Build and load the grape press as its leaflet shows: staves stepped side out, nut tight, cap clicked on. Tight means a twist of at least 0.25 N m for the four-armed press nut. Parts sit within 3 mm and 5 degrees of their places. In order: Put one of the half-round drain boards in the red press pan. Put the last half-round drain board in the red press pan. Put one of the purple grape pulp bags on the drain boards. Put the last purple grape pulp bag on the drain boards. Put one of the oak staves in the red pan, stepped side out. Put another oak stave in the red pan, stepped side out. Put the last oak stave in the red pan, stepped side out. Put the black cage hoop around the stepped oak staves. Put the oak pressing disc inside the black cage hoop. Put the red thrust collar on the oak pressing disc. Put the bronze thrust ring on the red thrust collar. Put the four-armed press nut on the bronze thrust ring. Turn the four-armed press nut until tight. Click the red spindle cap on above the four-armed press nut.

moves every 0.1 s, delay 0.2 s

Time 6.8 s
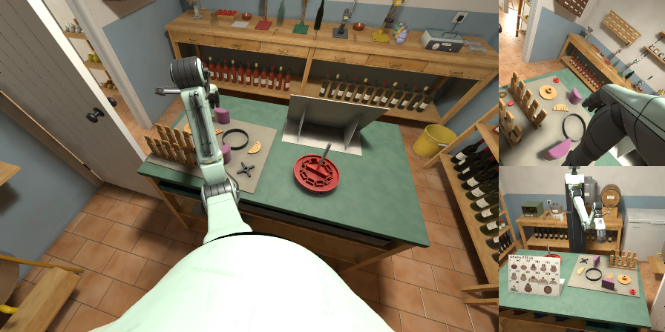C554 R460621392500600500503500600115t519487648i527625649m505626650r484626645e479632312

hold
Rm500498500
Ri497500500m500477498r500488501
Ri495500500m501448482r500451492
Ri493500499m502436455r502430465
Rm502455450r503442438
Rm502481465r503474446
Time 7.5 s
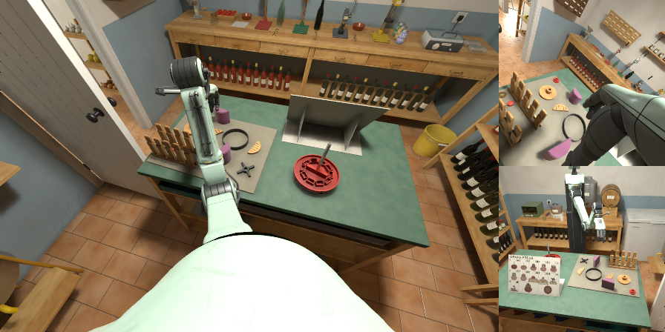C554 R460621392500600500503500600098t519487648i523624649m506584639r483590643e479632312

Rm501496487r501495471
Rm500499492
hold
R500498500r500500499
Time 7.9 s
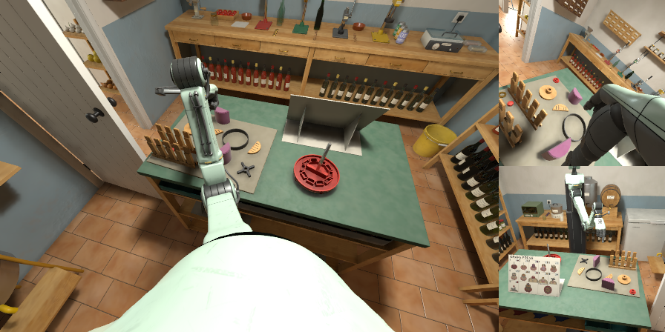C554 R460621392500600500503500600081t520487647i520621650m508553595r486548581e479632312

R500492500e500492500
R500484500e500484499
R500478500e500479500
R500474499e499477502
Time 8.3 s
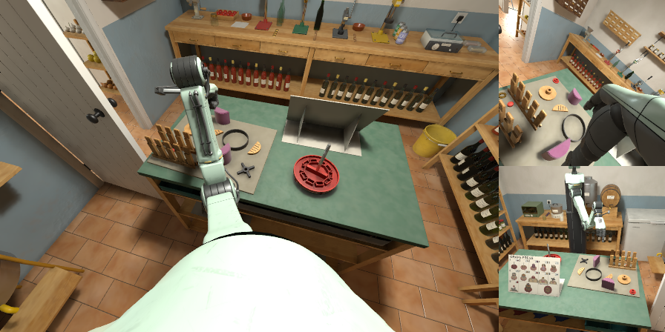C554 R460621392500600500503500600081t520487647i520621650m507553590r487548580e479633312

R500475500e499477502
R500479500e500479501
R500482500e500481500
R500481500e500481500
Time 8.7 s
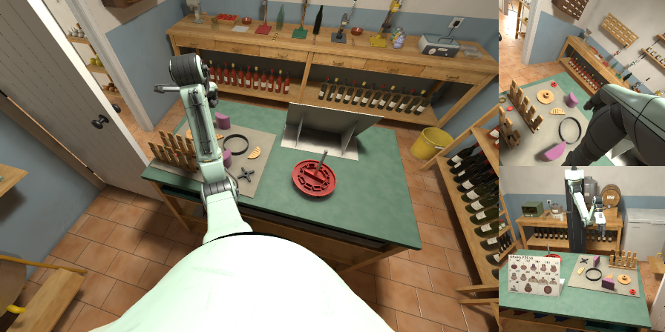C554 R460619393500600500503500600081t520487647i520621650m507553590r487548580e478632313

R500480500e500480500
R501480500e500480500
R501481500e500481500
R500483500e500482499
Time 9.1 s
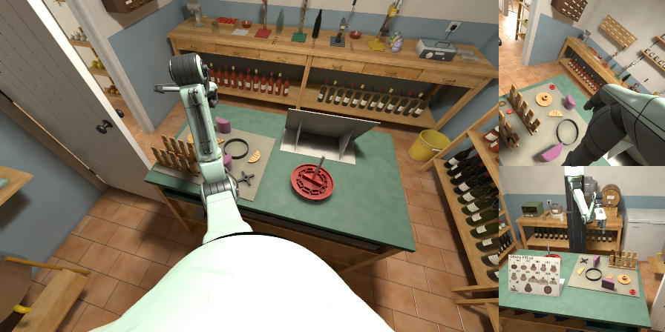C554 R460619393500600500503500600081t520487647i520621650m507553590r487548580e478632313

R500488500e501485496
hold
hold
hold
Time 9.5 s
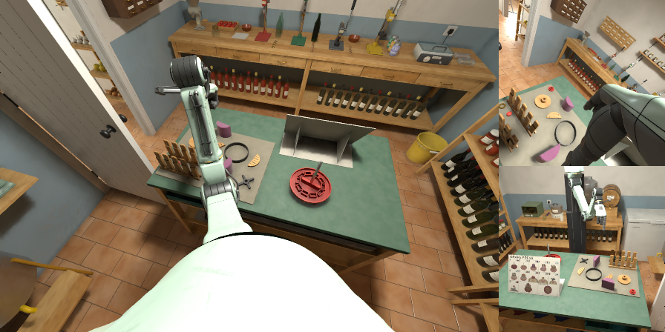C554 R460621393500600500503500600081t520487647i520621650m507553590r487548580e479632313

hold
hold
R507504497
R515511493
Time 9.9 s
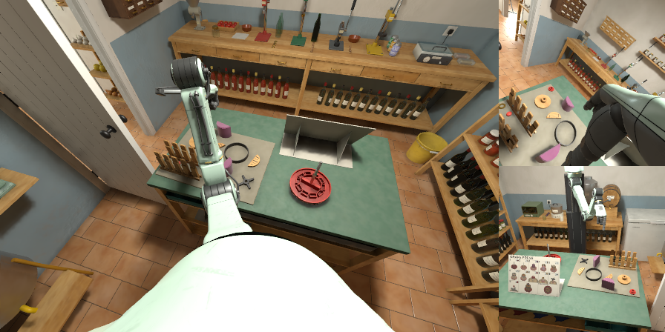C554 R460621393500600500503500600081t520487647i520621650m507553590r487548580e479632312

R527520490
R537526487
R544531484
R548533481499500500500
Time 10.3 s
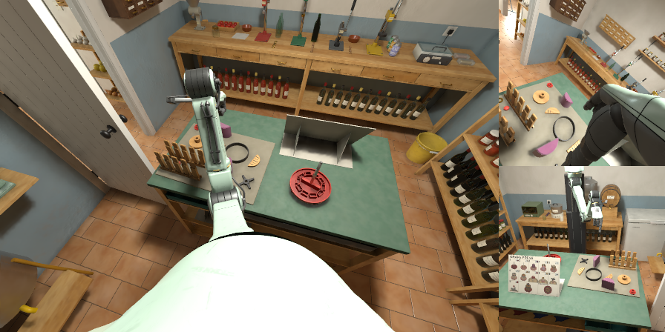C554 R469628389500600500503500600081t520487647i520621650m507553590r487548580e483637309

R550532478498500500500
R550530478498500500500
R544529480
R536528483500500500500
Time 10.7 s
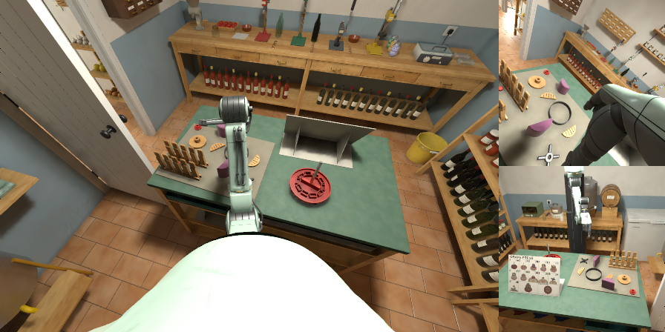C554 R490642381500600499503501600081t520487647i520621650m507553590r487548580e496649297

R525522488501500499500
R515514493501500499500
R507506497
hold
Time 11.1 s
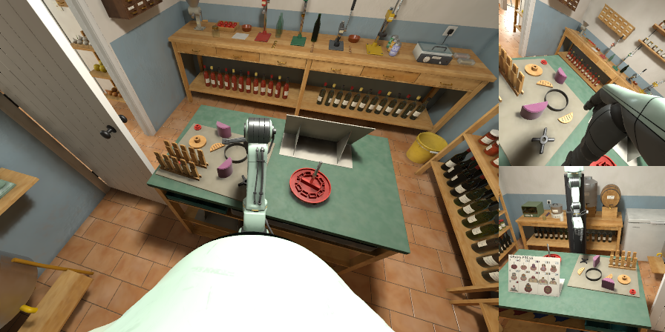C554 R504652374500600500502500600081t520487647i520621650m507553590r487548580e504656285

hold
hold
B500500504
B500500510
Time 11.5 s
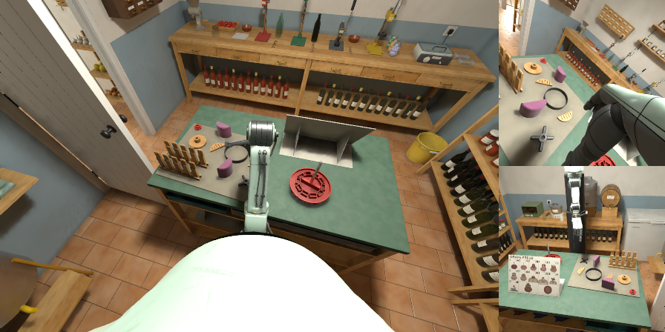C554 R505653374500600500502500600081t520487647i520621650m507553590r487548580e505657283

B500500517
B500500524
R499500500 B500500531
B500500538
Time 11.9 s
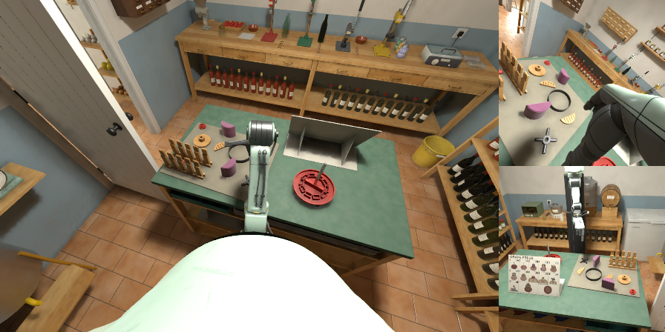C554 R505653374500600500502500600081t520487647i520621650m507553590r487548580e505657283

R499500500 B500500544
B500500548
R499500500 B500500553
B500500557
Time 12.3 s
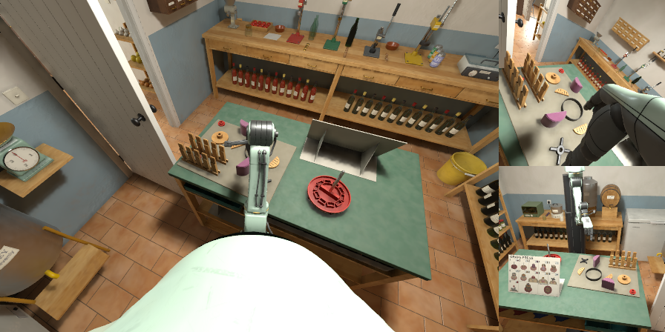C554 R505653374500600500502500600081t520487647i520621650m507553590r487548580e506657283

B500500561
R499500499 B500500563
B500500565
B500500567
